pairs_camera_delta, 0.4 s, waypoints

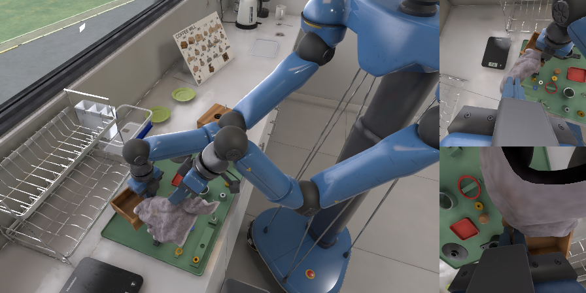R -232 171 913, 0 70 72, -60 57 -56, 9. L -112 130 694, -61 61 50, 24 -45 86, 3. Base. Camera 1737, 1 -70 -71

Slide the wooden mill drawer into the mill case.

R: position x=+0 y=+0 z=-1 rotation rx=-0.1 ry=-0.1 rz=+0.1 grip=-9 | L: position x=+4 y=+30 z=-24 rotation rx=-0.8 ry=-0.5 rz=-2.1 grip=-3 | base forward=+0 left=+0 turn_left=+0.0
